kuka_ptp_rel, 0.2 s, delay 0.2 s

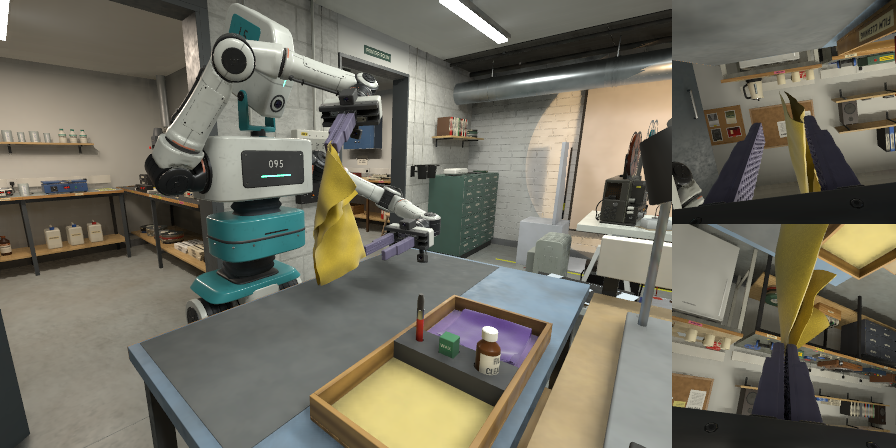R joints 146 -14 -119 75 -69 115 -55, 447 -80 386, 35 -77 -54, 91 42 0, 2. L joints 42 57 -57 98 152 -56 -94, 433 82 136, -1 -99 -10, 100 -1 1, 45. Torso joints 368. Base. Camera 892 -532 364, -68 70 -20, 72 70 -1

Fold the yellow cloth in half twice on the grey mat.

R: GRIP(3.0)
L: PTP_REL {A1 2.85, A2 -2.76, A3 0.73, A4 -2.20, A5 -4.53, A6 -3.29, A7 4.46}
L: GRIP(40.2)
